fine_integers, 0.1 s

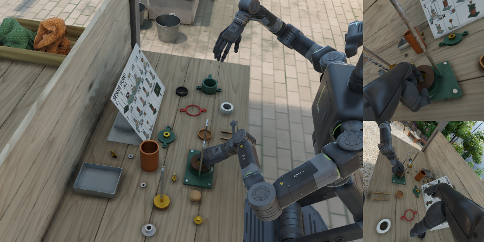R 446 -306 1103, 5 7 -100, 53 84 9, 96, tips 15 -12 123, 21 106 124, 4 106 125, -13 107 122, -28 104 102. L 466 74 803, 10 -12 -99, -96 -26 -6, 9, tips 17 -29 107, 18 -63 108, 6 -45 65, -10 -42 57, -22 -41 52. Base. Camera 499 1033 2000, 7 -70 -71, -99 -16 6
44564,-30573,110272,8618,29919,1319,9600,1503,-1201,12308,2109,10568,12423,397,10624,12529,-1253,10676,12160,-2816,10442,10219,46649,7447,80327,24488,-18920,2341,917,1728,-2948,10697,1775,-6269,10826,629,-4460,6473,-1021,-4238,5711,-2170,-4106,5232,0,0,0

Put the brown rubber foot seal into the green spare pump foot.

44579,-30603,110257,8622,29922,1316,9600,1493,-1193,12310,2112,10562,12425,393,10616,12531,-1256,10666,12164,-2816,10434,10224,46718,7445,79827,24475,-18898,2380,0,1665,-3163,10569,1880,-5691,10534,630,-4469,6474,-1049,-4179,5766,-2121,-4063,5267,1,1,1
